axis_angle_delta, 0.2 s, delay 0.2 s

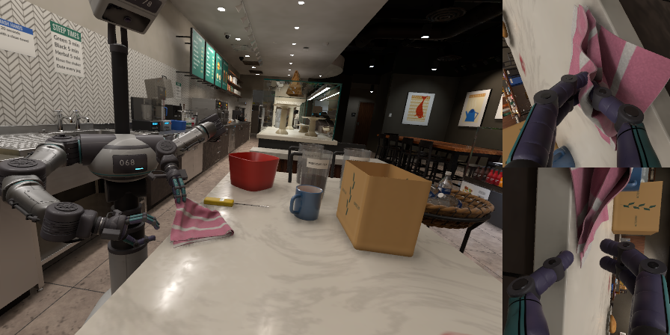R 494 -28 893, 24 93 -27, 7 26 96, 19, tips 0 -15 95, 8 16 96, -8 15 96. L 433 60 936, 79 -4 -61, -61 4 -79, 0, tips 0 4 97, 8 -2 98, -8 -3 98. Camera 1007 -164 1176, -76 61 -22, 61 79 8

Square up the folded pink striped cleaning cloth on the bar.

right position: 0.6 0.3 0.3; rotation: -0.70 0.05 -0.71 0.7; gripper: 2.4; thumb: 0.0 -0.3 0.1; index: 0.0 0.1 0.0; middle: 0.0 0.2 0.0
left position: 0.3 0.2 0.5; rotation: 0.03 0.98 0.19 2.6; thumb: 0.0 -1.8 -1.1; index: 0.0 1.5 -0.9; middle: 0.0 1.4 -0.8
